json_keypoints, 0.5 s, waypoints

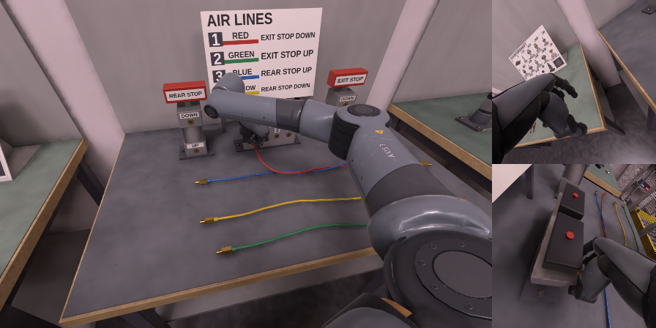R 651 -347 41, 19 10 -98, -56 -80 -19, 1, tips 15 33 107, 25 57 109, 6 45 63, -14 43 56. L 437 373 164, 0 0 -100, -100 -1 0, 38, tips 17 -9 123, 27 -84 125, 6 -44 75, -13 -40 67. Base. Head -28 42. Camera 121 -39 495, 66 -35 -67, -47 -88 0
{"right": {"points": [628.1, -358.8, 158.2, 657.5, -338.2, 43.2, 645.4, -355.3, 39.1], "thumb": [15.1, 33.2, 106.7], "index": [24.8, 57.0, 109.4], "middle": [5.6, 45.2, 63.0], "ring": [-13.6, 42.9, 55.9]}, "left": {"points": [436.6, 373.3, 284.5, 407.8, 373.3, 164.4, 466.0, 373.6, 164.5], "thumb": [16.6, -9.2, 123.4], "index": [26.9, -83.8, 124.9], "middle": [5.6, -44.0, 74.5], "ring": [-13.1, -40.5, 66.6]}, "base": [0.0, 0.0, 0.000], "head": [-0.489, 0.732]}

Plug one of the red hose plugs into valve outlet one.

{"right": {"points": [627.2, -358.5, 159.4, 656.3, -338.2, 44.3, 645.1, -354.3, 40.4], "thumb": [21.4, 40.2, 104.2], "index": [23.8, 47.7, 104.7], "middle": [5.6, 45.3, 62.9], "ring": [-13.5, 43.0, 56.3]}, "left": {"points": [439.1, 372.9, 283.5, 409.9, 373.0, 163.5, 468.3, 373.3, 163.6], "thumb": [16.8, -9.1, 123.4], "index": [27.3, -83.9, 124.9], "middle": [5.6, -44.0, 74.6], "ring": [-13.5, -40.4, 66.2]}, "base": [0.1, 0.0, 0.000], "head": [-0.487, 0.733]}
